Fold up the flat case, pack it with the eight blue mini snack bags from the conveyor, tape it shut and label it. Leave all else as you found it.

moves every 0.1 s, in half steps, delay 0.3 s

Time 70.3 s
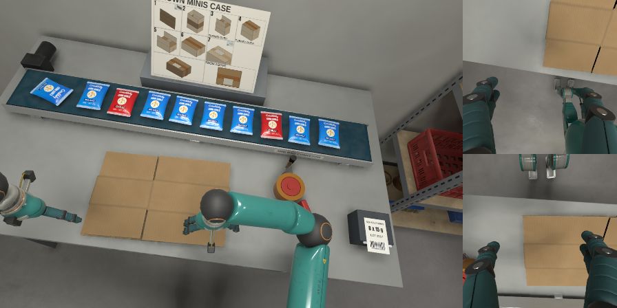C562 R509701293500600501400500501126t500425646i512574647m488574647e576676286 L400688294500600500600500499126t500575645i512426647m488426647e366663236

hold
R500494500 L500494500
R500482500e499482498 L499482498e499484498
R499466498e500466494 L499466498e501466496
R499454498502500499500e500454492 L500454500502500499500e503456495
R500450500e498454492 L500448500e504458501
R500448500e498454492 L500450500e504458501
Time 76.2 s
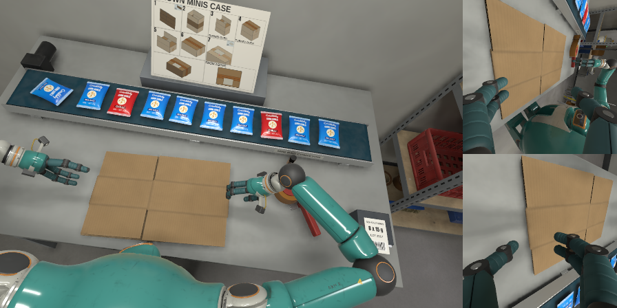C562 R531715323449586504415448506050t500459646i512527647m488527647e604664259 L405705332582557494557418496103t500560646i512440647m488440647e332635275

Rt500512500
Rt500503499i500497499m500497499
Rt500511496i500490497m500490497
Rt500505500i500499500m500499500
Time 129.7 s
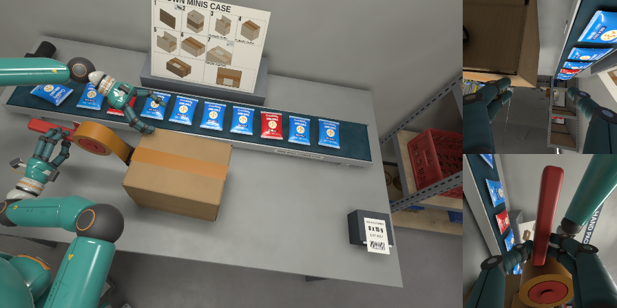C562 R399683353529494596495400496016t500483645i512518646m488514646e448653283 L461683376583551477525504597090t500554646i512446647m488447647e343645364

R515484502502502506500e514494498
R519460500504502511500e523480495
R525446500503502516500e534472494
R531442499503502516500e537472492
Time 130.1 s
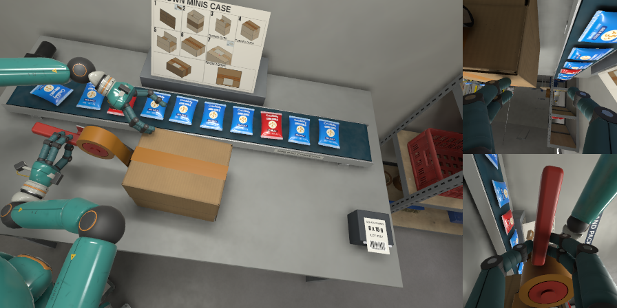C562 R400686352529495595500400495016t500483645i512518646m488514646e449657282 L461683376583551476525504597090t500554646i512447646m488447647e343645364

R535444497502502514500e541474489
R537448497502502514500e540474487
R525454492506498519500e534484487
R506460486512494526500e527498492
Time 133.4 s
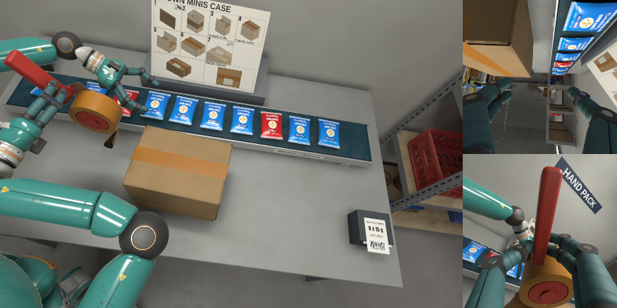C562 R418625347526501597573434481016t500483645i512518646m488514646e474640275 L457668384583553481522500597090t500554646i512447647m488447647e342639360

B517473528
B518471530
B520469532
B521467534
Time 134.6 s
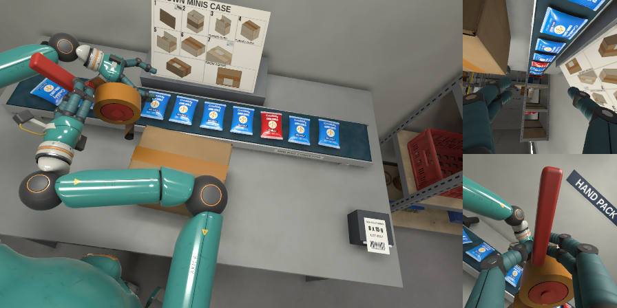C562 R430625350498501600575434503016t500483645i512518646m488514645e503640296 L456668396585553505494500600090t500554646i512447647m488447647e353639342

B524464538
B523465536
B521466535
B519468533
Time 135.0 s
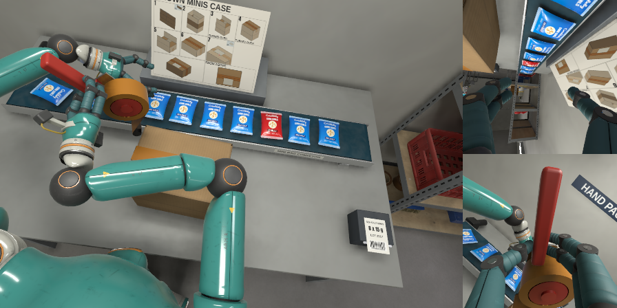C562 R435625353484501599574434513016t500483645i512518646m488514645e516640310 L455668401583553517480500598090t500554646i512447647m488447647e360639333

B519470531
B518473528
B516475526
B513478523
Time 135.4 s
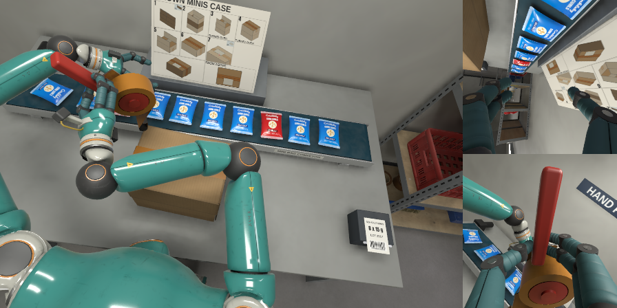C562 R439625354474501597572434520016t500483645i512518646m488514645e523640320 L454668405581553525471500596090t500554646i512447647m488447647e366639327

B511481520
B510484516
B508487513
B506491509
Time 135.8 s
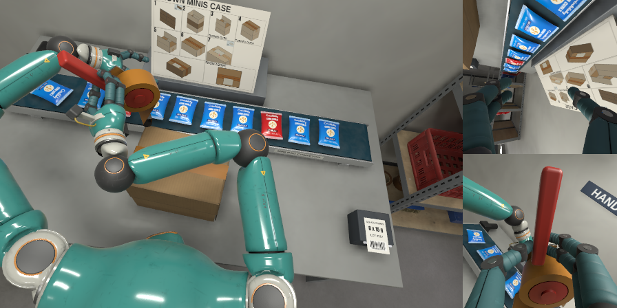C562 R441625356467501595571434525016t500483645i512518646m488514645e528640328 L453668408579553530464500593090t500554646i512447647m488447647e371639324

B503495506
hold
hold
hold
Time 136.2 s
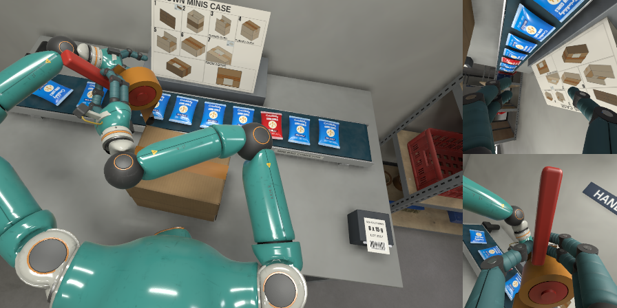C562 R442625358465501593570434527016t500483645i512518646m488514645e530640332 L452668410578553533461500592090t500554646i512447647m488447647e373639323

hold
Rt500529484m500483493
hold
hold
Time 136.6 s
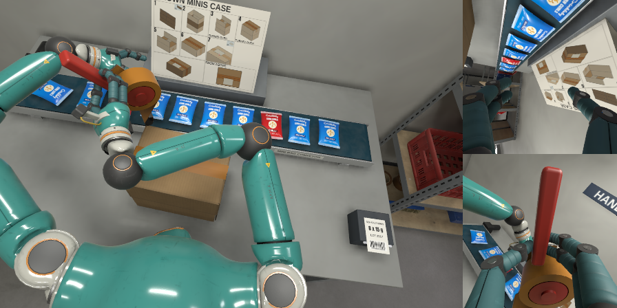C562 R442625357464501593570434527016t500483645i512518646m488514645e530640332 L452668409578553533461500592090t500554646i512447647m488447647e373639323

R527490493499492498500 L498498492509514501500
R559478488499484498500 L497498484520528504500
R593468483499476498500e619504506 L495498477533544506500
R612462477499470496500e649506495 L494496468542554506500
R622458474499468496500e663512478 L490496463547558504500
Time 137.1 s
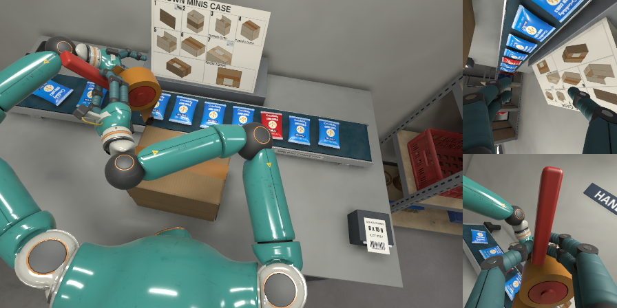C562 R444624357462502593569434529016t500483645i512518646m488514646e532640332 L451668408579553531465498594090t500554646i512447647m488447647e373639323

R626456473497468499500e670520459 L488494462552560500500
R628464472497468497500e669528438 L485498461554558498500
R630472472499470496500e666532416 L485498461557558495500
R631488469499476498500e655538394 L485502459558554492500
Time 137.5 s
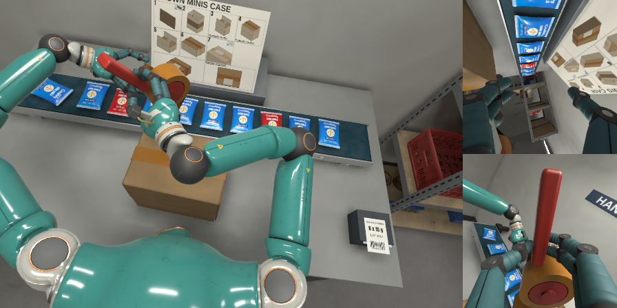C562 R466617352444504583561434544016t500483645i512518646m488515646e562642331 L450667402586549515502469595090t500554646i512447647m488447647e372644324

R628500466499480498500 L484504457558550490500
R615512466501486496500 L483506459555544489500
R604522469501492497500 L486512462553540488500
R594532472501496497500e556572405 L486516462553538488500
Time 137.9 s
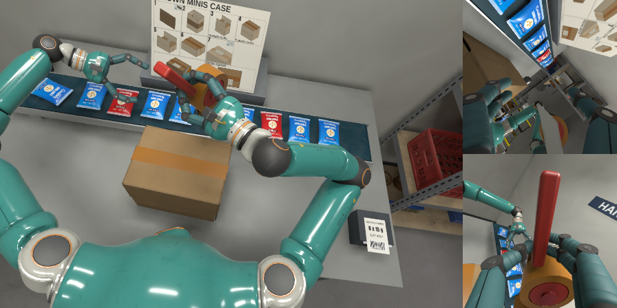C562 R497612345427506568548434558016t500483645i512518646m488515646e604652307 L447667392590543495537430560090t500554646i512447647m488447647e371650323

R590544474503498495500e533596425 L486520462555536487500
R592554473503502495500e518612429 L487522460556534484500
R597562469503504497500 L488528456560534483500
R603568468503506497500 L486536450566536483500
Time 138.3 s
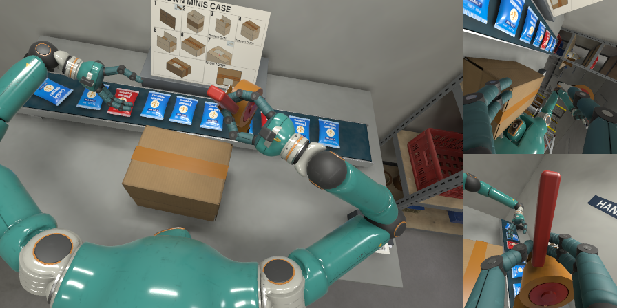C562 R519618338424508564543433560016t500483645i512518646m488515646e618667285 L443670383590540485542410515090t500554646i512447647m488447647e367655320

R605574467503508495500 L486544448569536485500e472516465
R604572465503508495500 L488548447570532484500
R605574467501508496500 L488554447573532485500
R605574467501508496500 L487558445574532487500
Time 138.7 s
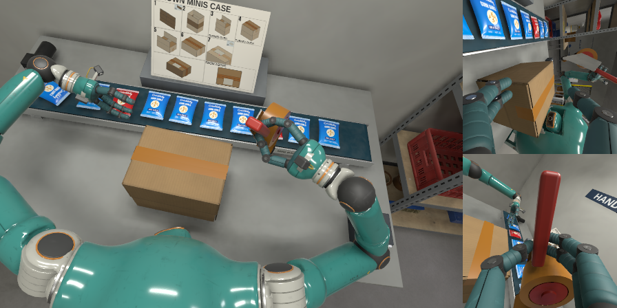C562 R540633331426509567543430557016t500483645i512518646m488515646e616694268 L441677373590538479528412463090t500554646i512447647m488447647e362659313

R605574467503508495500e445576431 L489560445572530488500
R604574465503506495500e445562440 L491564444572530488500
R604576465503506495500e453548444 L490564447570528490500
R603578468502506493500e461536449 L491562451565526492500e479522452
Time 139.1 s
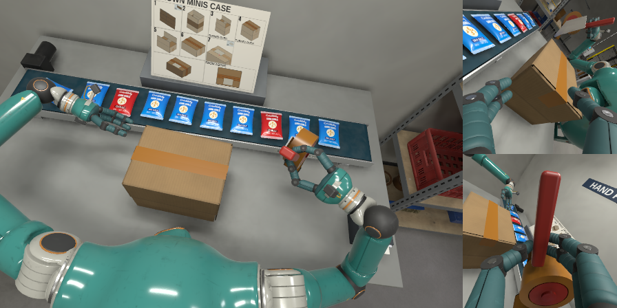C562 R563649324431511571544429554016t500483645i512518646m488515646e605713252 L438689361589540479506443418090t500554646i512447647m488447647e355662303

R595582470503504489500e466528458 L494546460549522497500e487546458
R578578473503500489500e474518470 L494530475533514498500e494564466
R546550486501500491500 L496516489516506499500e497544478
R515516495 Le500518494
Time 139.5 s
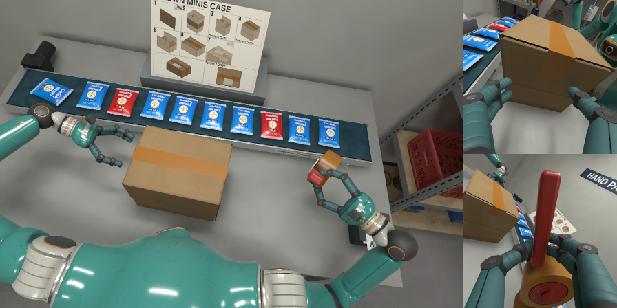C562 R585666316435513575544426551016t500483645i512518646m488515646e596722241 L436702350588544482485490402090t500554646i512447647m488447647e351667293

hold
L498500501
hold
R500500500502500499500
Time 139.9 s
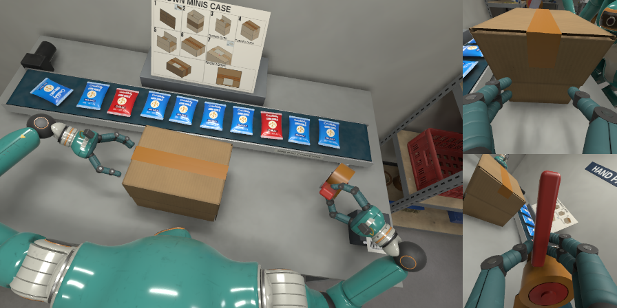C562 R593674313435516575540424551016t500483645i512518646m488514646e595723239 L436705347587546483481501402090t500554646i512447647m488447647e351673291

R500498500
R500496500
L497498499
hold
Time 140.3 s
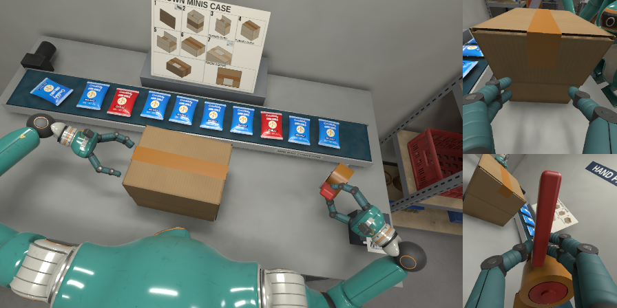C562 R593675314435516575540424551016t500483645i512518646m488515646e595723239 L436705347587546483481500402090t500554646i512447647m488447647e351673291

hold
R499504498503498497500
R508540498505492484500
R516582497507484468500e496496466
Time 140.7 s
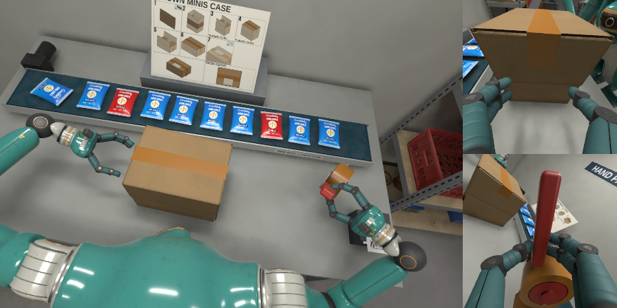C562 R593674314435515575540424551016t500483645i512518646m488515646e595723239 L435704347587546483481500402090t500554646i512447647m488447647e351673290

R512602498506480460500e503484442
R506602498508478458500e508480445
R500600500509474455500e511482463
R501592502506472454500e519478473
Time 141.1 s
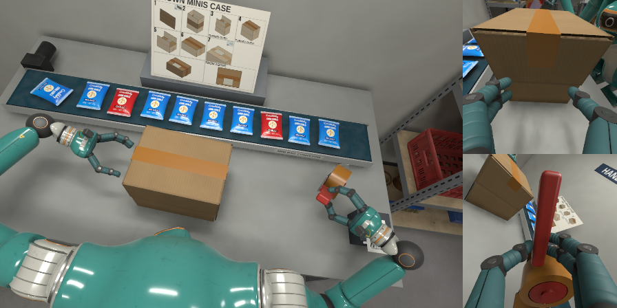C562 R595684313433521571528419551016t500483645i512518646m488515646e594723236 L435704347587546483481500402090t500554646i512447647m488447647e351673290

R501566502501470456500e537462484 L500500500
R501540502495470458500e552446492
R501526502492468461500e559436500
R499520503490468463500e554440512
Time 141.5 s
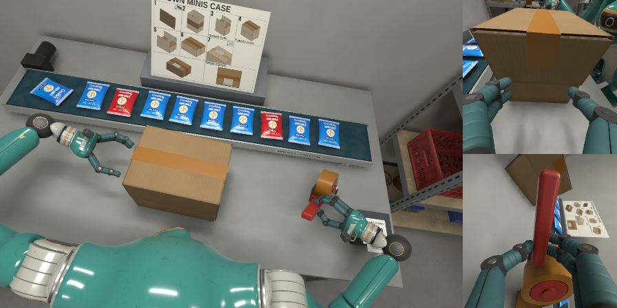C562 R596706313430540559492413549016t500483645i512518646m488515646e596719227 L435704347587546483481500402090t500554646i512447647m488447647e351673290

R499518503490468463500e553434515
R497518503490468463500e548436519
R497518503490468463500e538444528
R499518503490468463500e536440528
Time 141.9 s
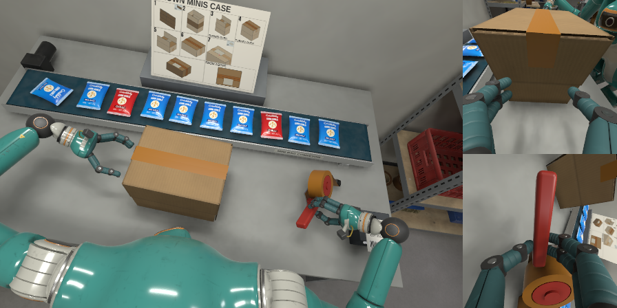C562 R596714313435566537451426546016t500484644i512518646m488515646e611703228 L435705347587546483481500402090t500554646i512447647m488447647e351673290

R499518503494468466500e535436525
R496520501499466469500e526450523
R496516501502466474500
R498516501505466477500
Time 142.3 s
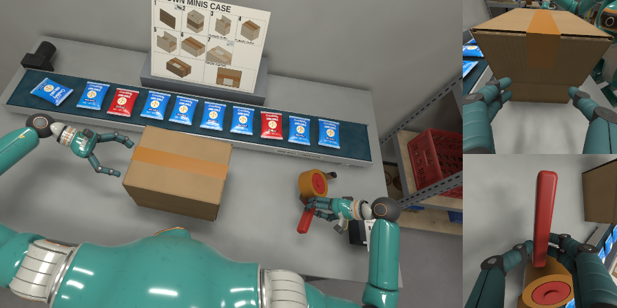C562 R596719313450585516423447536016t500484644i512518646m488515646e619690233 L435705347587546483481500402090t500554646i512447647m488447647e351673290

R498516501507464477500
R496516501508464479500
R496516501506464479500 L500500500
R498518501505464477500
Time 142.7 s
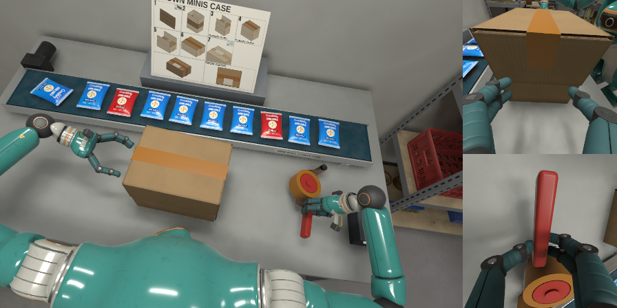C562 R596724313465594507407465513016t500484644i512518646m488516646e621685237 L435704347587546483481500402090t500554646i512447647m488447647e351673290

R498518501507464477500
R497516499508466479500
R497514499505470484500
R497512499504476486500t500527485m500480491
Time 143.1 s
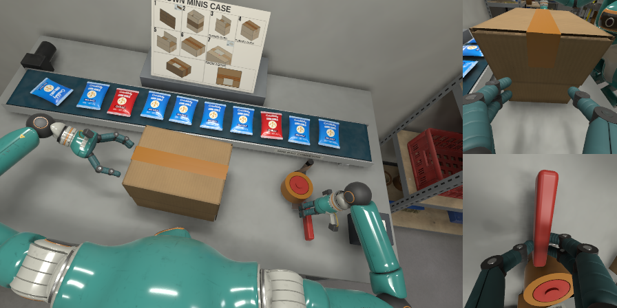C562 R595728313481598504403482485016t500484644i512518646m488516646e623682239 L435705347587546483481500402090t500554646i512447647m488447647e351673290

R498506501502486493500
R500502500499494498500
Rt500528485m500482492
hold
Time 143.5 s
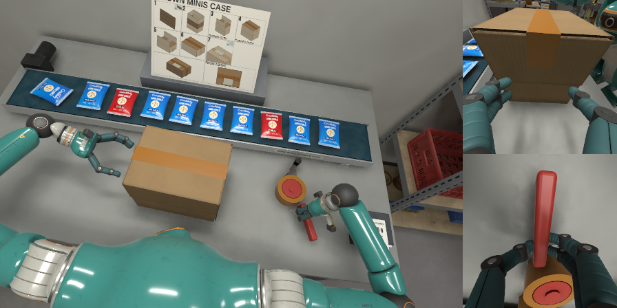C562 R595731313493600505406495465016t500484644i512518646m488515646e623680240 L435704347587546483481500402090t500554646i512447647m488447647e351673290

R499502498t500522490i500478491m500486495
Rt500508497i500492497m500495498
Rt500499500i500501500m500501500
Rt500498500i500502500m500502500
Rt500497500i500503500m500503500
Rt500497500i500504500m500504500
Rt500487500i500512500m500514500
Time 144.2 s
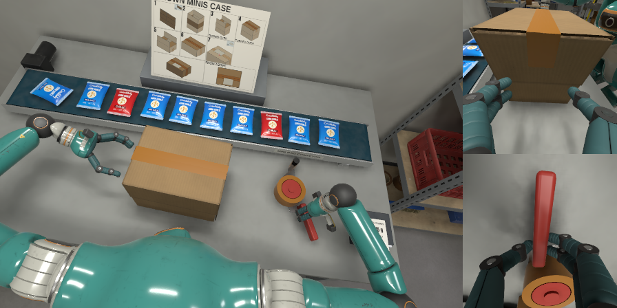C562 R595731313493600505407495464020t500481645i512519646m488517646e623680240 L435705347587546483481500402090t500554646i512447647m488447647e351673290

Rt500480501i500520501m500521501
Rt500474501i500525501m500527501
Rt500477500i500523500m500524500
hold
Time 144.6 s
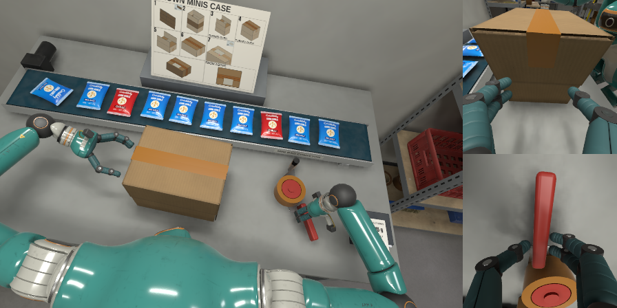C562 R595731313493600505407495464036t500473645i512527646m488525646e623680240 L435705347587546483481500402090t500554646i512447647m488447647e351673290

hold
Rt500497500
hold
Rm500501500
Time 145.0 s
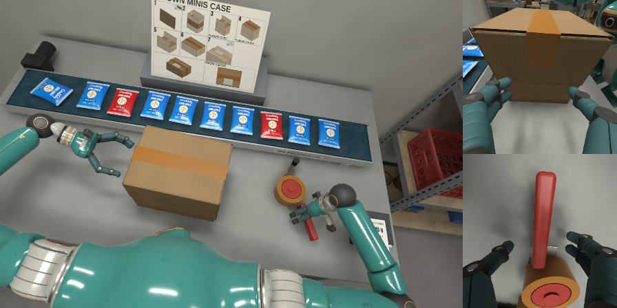C562 R595731313493600505407495464086t500448645i512551647m488551647e623680240 L435704347587546483481500402090t500554646i512447647m488447647e351673290

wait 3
R500494500
R500472500
R496446501501498502500
R480422504507492508500
R457412509514482517500
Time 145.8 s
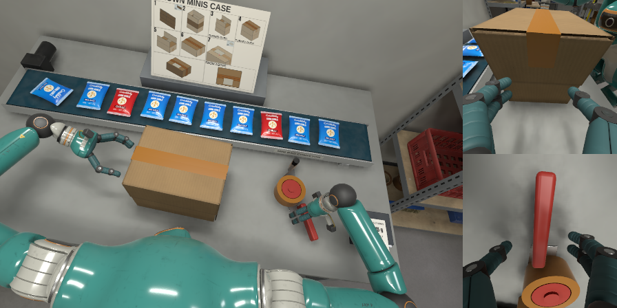C562 R595731313493600505407495464090t500446646i512553647m488553646e623680240 L435705347587546483481500402090t500554646i512447647m488447647e351673290

R421436516525468528500
R394466523535456539500e482566503
R381480527540452546500e473586508
R379484530542450546500
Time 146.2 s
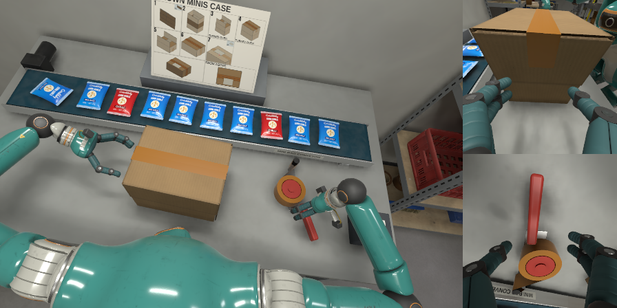C562 R588713315484598511412491454090t500446646i512553647m488553646e624678241 L435704347587546483481500402090t500554646i512447647m488447647e351673290

R381486529542450546500
R381486529540450546500
R384486530539452544500
R390486530539456542500
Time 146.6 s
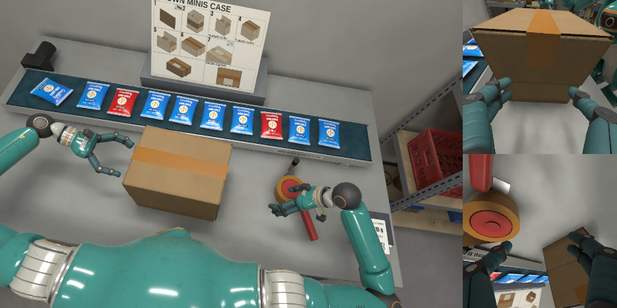C562 R565709320452584525435484426090t500446646i512553647m488553646e619692243 L435705347587546483481500402090t500554646i512447647m488447647e351673290

R415490523529466533500
R442494514520476523500
R471496507510488512500
hold
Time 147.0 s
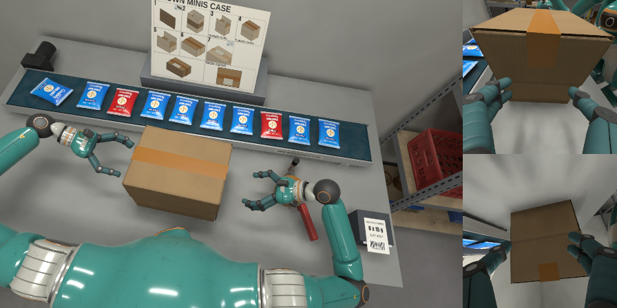C562 R537705327417553520473495404090t500446646i512553647m488553646e607712255 L435705347587546483481500402090t500554646i512447647m488447647e351673290

hold
R500502500
R496502501 L502500499499500498500
R482504503501502504500 L516504497499500496500e508526504
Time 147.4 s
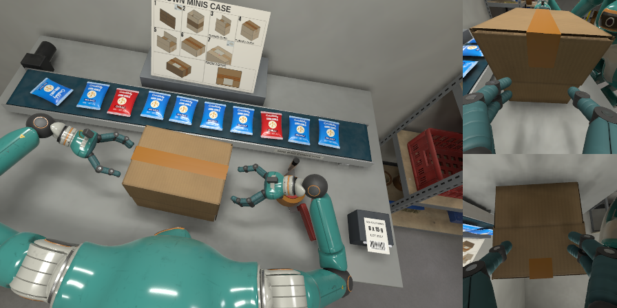C562 R531704328412545517481500402090t500446646i512553647m488553646e604715257 L435704347587546483481500402090t500554646i512447647m488447647e351673290

R466506504502502508500 L532506496498502492500e514548506
R456508506501502510500 L540508494499502490500e519558507
R456502506501502510500 L541502496499502490500e519556507
R468482506496502508500 L530482497494500494500e518542509
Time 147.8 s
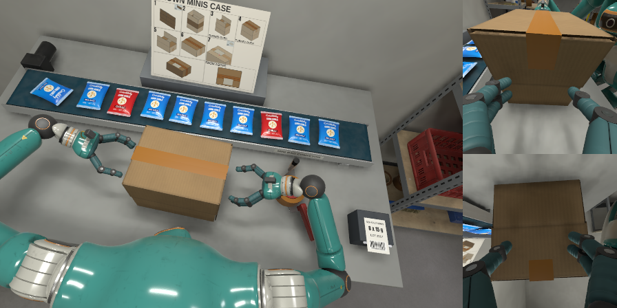C562 R527705329411543518480500402090t500446646i512553647m488553646e602717258 L439705347589543482480500402090t500554646i512447647m488447647e352679291

R481458506486500509500 L523458495484502497500e514518517
R484450509466500513500 L526450496463500501500t500499500i500503501e515496533
R488456514445500517500m500496502 L529456499443498505500
R491466518435500520500 L530464501432496505500t500498501i500504502
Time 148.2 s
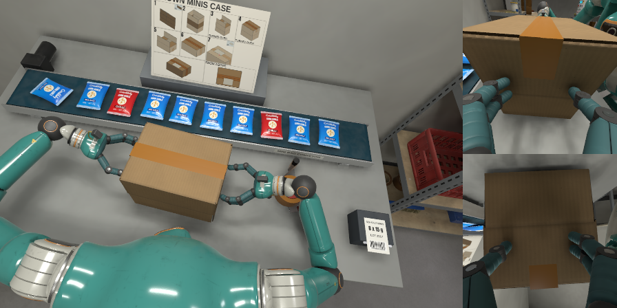C562 R522701330409538517480495402092t500445645i512553647m488556645e600718261 L443701347590538480481495402092t500555645i512445646m488447647e355686293

R491476518432504524500m500495503 L532474501427494502500t500498501
R492486515433506525500t500501501 L531486499429490499500t500497501
R492496515433508525500m500494503 L531494499429486499500i500505502
R492500513434510523500 L529500499429484501500t500497501
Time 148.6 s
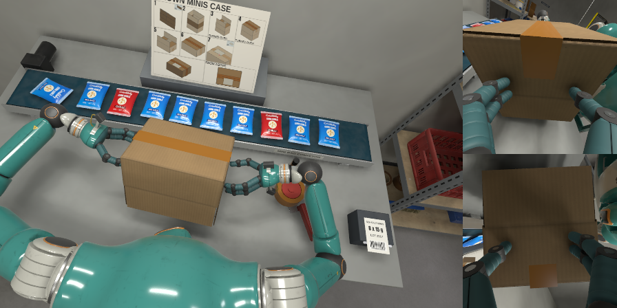C562 R524694333405530504482456412092t500445645i512553647m488555645e601714269 L445694348590530469484456412092t500556645i512445646m488447647e357684299

R492502513433512521500t500502501m500494503 L529502497431484501500i500506502e498504494
R491506511433516519500t500503501 L528506495431480501500t500496501e491498484
R490510509433520515500 L528506495432476505500i500507502
R492510507433520513500t500504501 L527508493433474506500t500496501
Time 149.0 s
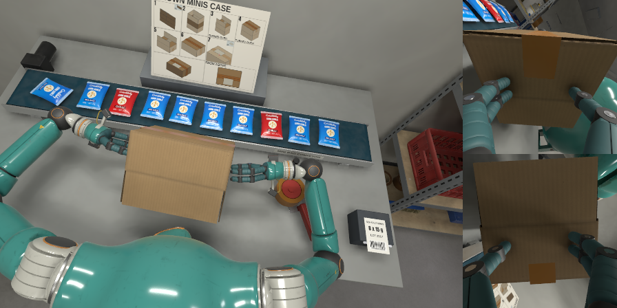C562 R527692336400510501491414450092t500444645i512553647m488554646e600716268 L447693349594510468493414450092t500556645i512445646m488447647e359685301

R492510507433520513500 L526508496433474506500t500495501i500504501m500502500
R492510507432520509500t500504500m500494501 L526508496434474510500t500492501i500505500m500504500
R492510507430520505500t500505500 L525508494435476514500t500489500i500508500m500507500
R489510506431518501500t500506500i500498500m500499500e544452486 L525510494436476518500t500489501e481442491
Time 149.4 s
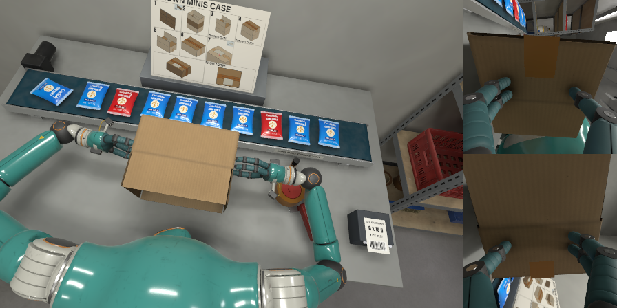C562 R529694338401501515499400497092t500444646i512553647m488553647e602716260 L449695350599500485500400498092t500556645i512445647m488447647e355683295

R489510506430518499500t500509500i500495501m500498499e551438495 L525510494435478520500t500492501i500503500m500507501
R489512506429516499500t500508501e550430505 L525512494433480521500t500494501i500499500m500506501
R488516508428514498500t500506501i500495502m500500499e545426517 L528514495434482523500t500496501m500505501
R486520509429512495500t500505501i500496502m500501500 L529520497434486523500t500497501i500497500m500505502
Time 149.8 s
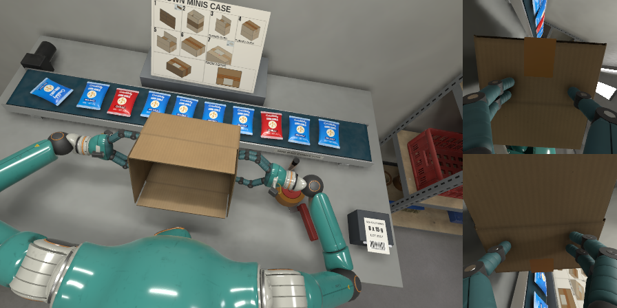C562 R530697340404507526504409540091t500444645i512554645m488551648e608710255 L451697351600507500506409541088t500554645i512452647m488445646e352675291

R486526509429508495500t500504501 L529526497435490520500t500498501m500504502
R483532507430504497500t500503501i500497502m500502500 L529532497435492520500i500498500
R483538505432502498500 L529534497439494519500t500499501
R480544504437502499500 L527540498443498514500i500499500m500504502
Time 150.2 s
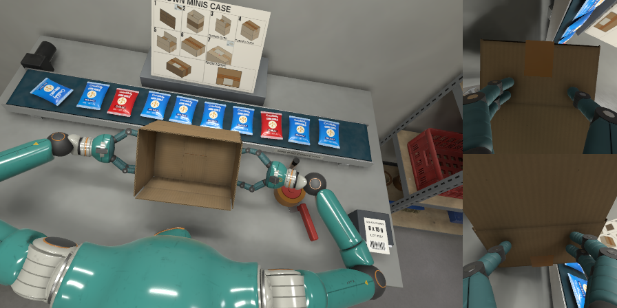C562 R532701342407524529509440580091t500445645i512555645m488551647e617695257 L452701352597524506510441580088t500553645i512450647m488445645e350662293

R478546503444500501500t500502501 L527546498449500510500i500499500
R477542501458500501500m500501500 L526544496463500508500m500503502
R479536498473500500500 L523536495478500505500i500499500
R484526497 L517526495490500501500
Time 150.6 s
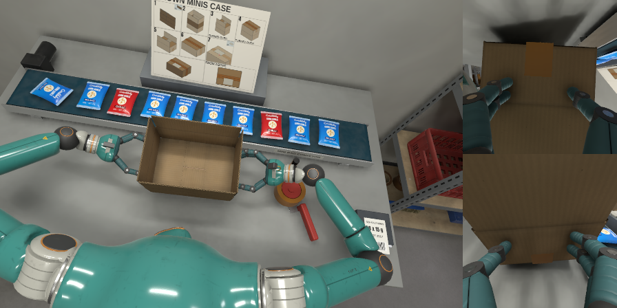C562 R533710343408536517511483598091t500445645i512555645m488552647e619687265 L452710352593536496511484598089t500553645i512449647m488445645e353661300

R492520496492498502500e495506506 L507520496t500501500
R511510494i500497501 L489510499500500500500t500501500m500503501
R526502496t500501500i500497501 L474502504
R527500498t500499500i500499500 L474500504i500499500m500501500
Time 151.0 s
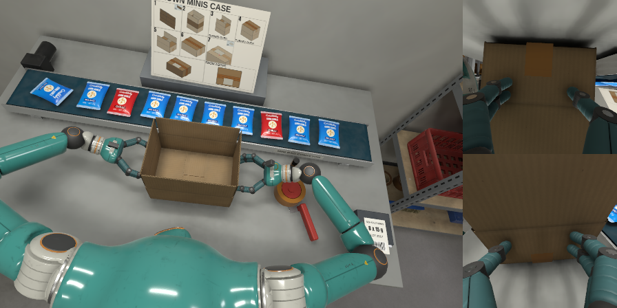C562 R534718343408537511511499599091t500446645i512555646m488552647e618689269 L452718352592537490511500599089t500553646i512448647m488445646e356666304

hold
hold
hold
R510476499500500485500t500495500i500505500m500506500 L488478502502500512500t500505500i500494500m500495500
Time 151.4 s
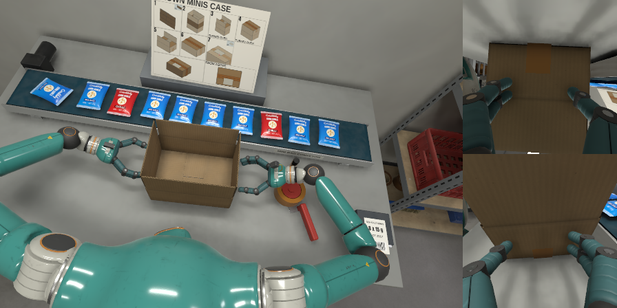C562 R538718342408537510511500599089t500446646i512553647m488552647e618688267 L449718352592537490511500599089t500554646i512448647m488447647e355665303

R522448497497500470500 L476452503503500529500
R530416495496500453500 L461426510506502546500
R530402495492498440500i500502500 L447420519507504556500
R518408497492498435500 L434438537512504557500
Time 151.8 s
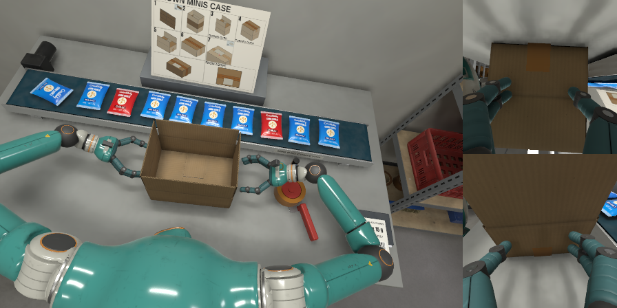C562 R540713342412547510511500599096t500443646i512556647m488556647e621680268 L446713353588546490511500599096t500557646i512444647m488444647e354658302

R504422499493500437500 L428466550512506553500
R498428501493500437500 L428478558512508551500
R497428503493500437500 L431480560512510551500
R492430509493504439500 L431482560512510551500
